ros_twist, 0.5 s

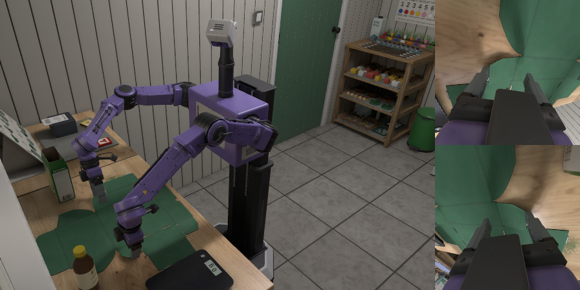R 613 -60 38, 2 30 -95, -6 -95 -30, 78. L 630 231 37, -2 -31 -95, -6 -95 31, 78. Base. Camera 903 1035 904, -53 -67 -52, -79 61 1

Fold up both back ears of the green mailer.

right_twist: {linear: {x: 0.003, y: 0.043, z: 0.056}, angular: {x: 0.19, y: -0.01, z: 0.00}}
right_gripper: {position: 0.060}
left_twist: {linear: {x: -0.003, y: -0.041, z: 0.054}, angular: {x: -0.18, y: 0.01, z: 0.00}}
left_gripper: {position: 0.060}
cmd_vel: {linear: {x: 0.000, y: 0.000}, angular: {z: 0.000}}
